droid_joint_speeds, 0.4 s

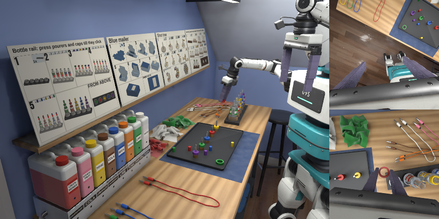R joints 76 108 -65 120 85 -90 62, 319 -545 1051, 18 -21 -96, -76 -65 -1, 37. L joints 148 34 -98 88 -41 115 -118, 331 173 1338, 0 0 -100, 0 -100 0, 128. Torso joints 405. Base. Camera 886 967 1548, -11 -93 -34, -99 12 0

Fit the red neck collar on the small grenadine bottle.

[0.07, 0.61, 0.01, 0.03, 0.14, -0.08, 0.15, 0.79, 0.00, 0.00, 0.00, 0.00, 0.00, 0.00, 0.00, 0.00, 0.001, 0.000, 0.000, 0.000]
